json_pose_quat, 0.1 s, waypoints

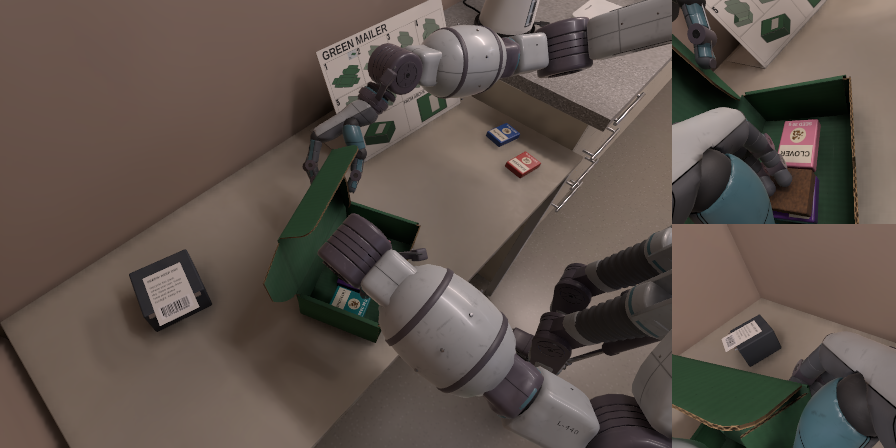R 620 349 976, -45 59 -67, 87 45 -19, 40, tips 21 28 153, 30 88 155, 6 88 154. L 488 442 866, -16 5 -99, -69 71 15, 46, tips 22 -25 153, 30 -91 154, 6 -92 154. Base. Camera 284 819 1628, 34 -48 -81, -81 -59 0
{"right": {"position": [0.620, 0.349, 0.976], "rotation": [0.386, -0.506, -0.760, -0.134], "gripper": 0.040, "thumb": [0.021, 0.028, 0.153], "index": [0.030, 0.088, 0.155], "middle": [0.006, 0.088, 0.154]}, "left": {"position": [0.488, 0.442, 0.866], "rotation": [0.064, 0.379, -0.921, -0.054], "gripper": 0.046, "thumb": [0.022, -0.025, 0.153], "index": [0.030, -0.091, 0.154], "middle": [0.006, -0.092, 0.154]}, "base": [0.000, 0.000, 0.000]}

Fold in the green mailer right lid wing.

{"right": {"position": [0.621, 0.350, 0.974], "rotation": [0.386, -0.506, -0.759, -0.133], "gripper": 0.039, "thumb": [0.023, 0.029, 0.153], "index": [0.030, 0.089, 0.155]}, "left": {"position": [0.486, 0.441, 0.855], "rotation": [0.078, 0.375, -0.922, -0.061], "gripper": 0.056, "thumb": [0.022, -0.024, 0.153], "middle": [0.007, -0.111, 0.159]}}
